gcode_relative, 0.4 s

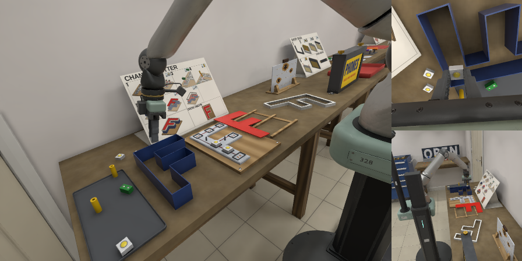R 404 -497 877, 21 -5 -98, 22 98 0, 23. Camera 608 34 1148, -51 -73 -44, -78 62 -12

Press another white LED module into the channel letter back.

G91 G1 X-86.6 Y1.6 Z0.8 A0.2 B-0.2 C7.3 S0.0
